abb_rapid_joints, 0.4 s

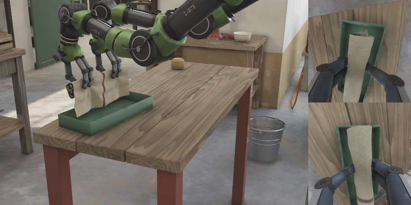R joints -18 51 51 -6 -84 -161, 692 -16 130, -37 1 -93, -93 2 37, 12, tips 0 -14 144, 12 15 146, -12 15 146. L joints -8 45 61 -3 -88 -170, 696 136 130, -36 -2 -93, 93 4 -36, 14, tips 0 14 144, 12 -16 147, -12 -18 146. Torso joints 599. Base. Camera -221 1077 511, 52 -79 -33, -84 -55 -1
T_ROB_R: MoveAbsJ [-18.2,50.6,51.4,-6.2,-84.4,-161.1], vmax, fine, tool0;
T_ROB_R: g_MoveTo 12.0;
T_ROB_R: Set_thumb [0.0,-14.0,144.1];
T_ROB_R: Set_index [11.5,15.1,146.0];
T_ROB_R: Set_middle [-11.5,15.1,145.7];
T_ROB_L: MoveAbsJ [-7.7,45.3,61.4,-3.2,-88.0,-170.4], vmax, fine, tool0;
T_ROB_L: g_MoveTo 14.0;
T_ROB_L: Set_thumb [0.0,14.1,144.4];
T_ROB_L: Set_index [11.5,-15.8,146.5];
T_ROB_L: Set_middle [-11.5,-18.1,146.5];
Set_torso [599.3];
Set_base [0.0,0.0,0.0];

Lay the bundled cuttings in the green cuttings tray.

T_ROB_R: MoveAbsJ [-18.1,51.2,47.8,-6.1,-81.7,-160.8], vmax, fine, tool0;
T_ROB_R: g_MoveTo 0.2;
T_ROB_R: Set_thumb [0.0,-6.8,141.3];
T_ROB_R: Set_index [11.5,10.2,143.7];
T_ROB_R: Set_middle [-11.5,9.4,143.9];
T_ROB_L: MoveAbsJ [-7.6,45.6,58.2,-3.2,-85.5,-170.2], vmax, fine, tool0;
T_ROB_L: g_MoveTo 0.4;
T_ROB_L: Set_thumb [0.0,6.7,141.6];
T_ROB_L: Set_index [11.5,-10.2,144.3];
T_ROB_L: Set_middle [-11.5,-10.6,144.0];
Set_base [0.0,0.1,0.0];
